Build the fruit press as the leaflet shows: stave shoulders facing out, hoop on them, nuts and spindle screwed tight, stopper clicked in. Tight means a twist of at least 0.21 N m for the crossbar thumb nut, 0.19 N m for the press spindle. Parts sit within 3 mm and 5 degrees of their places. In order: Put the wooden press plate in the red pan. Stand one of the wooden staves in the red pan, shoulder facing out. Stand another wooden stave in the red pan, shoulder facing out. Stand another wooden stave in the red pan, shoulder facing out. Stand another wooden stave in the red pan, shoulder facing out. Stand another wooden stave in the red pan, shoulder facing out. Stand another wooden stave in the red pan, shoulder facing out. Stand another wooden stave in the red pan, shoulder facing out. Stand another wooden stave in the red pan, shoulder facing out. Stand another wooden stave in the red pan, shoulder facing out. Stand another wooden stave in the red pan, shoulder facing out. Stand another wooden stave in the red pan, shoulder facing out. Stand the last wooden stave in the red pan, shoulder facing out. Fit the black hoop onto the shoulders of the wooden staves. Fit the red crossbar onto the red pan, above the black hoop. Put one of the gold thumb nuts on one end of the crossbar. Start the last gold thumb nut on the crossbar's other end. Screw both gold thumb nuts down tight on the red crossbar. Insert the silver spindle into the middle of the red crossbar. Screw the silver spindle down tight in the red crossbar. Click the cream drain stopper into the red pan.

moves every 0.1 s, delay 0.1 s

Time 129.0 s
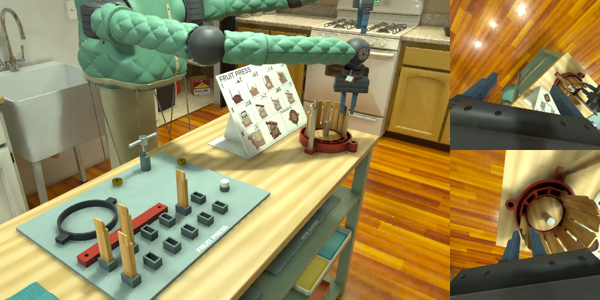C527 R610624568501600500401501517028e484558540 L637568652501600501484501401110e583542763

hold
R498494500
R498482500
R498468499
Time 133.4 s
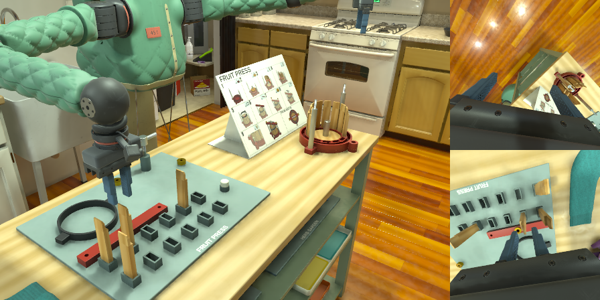C527 R447620420500600500442500419028e343554495 L637567651501600501484501401110e583542763

R500511502
hold
hold
hold
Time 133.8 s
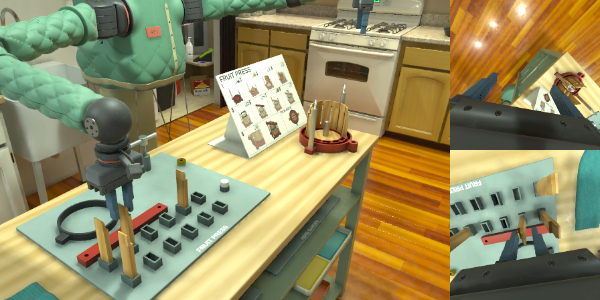C527 R447625420501600500442500419028e343556495 L637567652501600501484501401110e583542763

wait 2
R501498502
R501497502
R501497502
hold
R500498502
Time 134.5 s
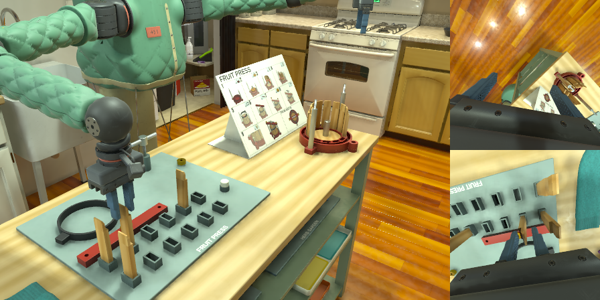C527 R447625420501600500442500419028e344556495 L637567652501600501484501401110e583542763

hold
R500498502500500500472
hold
hold
hold
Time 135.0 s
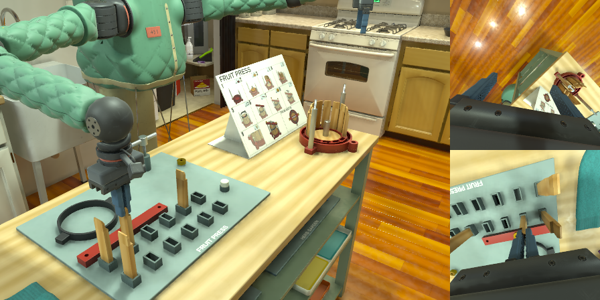C527 R447625420501600500442500419005e344556495 L637567652501600501484501401110e583542763

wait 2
R499492501
R499480501
R499463502
R500448503
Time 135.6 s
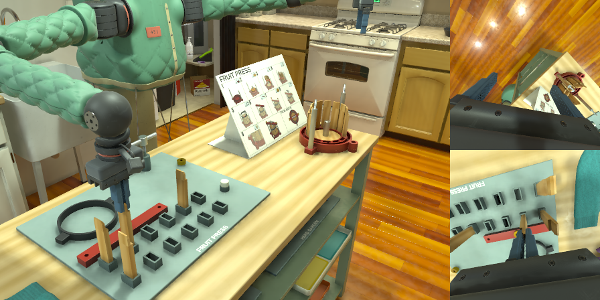C527 R447618420501600500442500419005e343554495 L637567651501600501484501401110e583542763

R506442508500502500500
R517444517500505500500e516486496
R528453527500508501500e521486495
R538462535500511501500e526488494
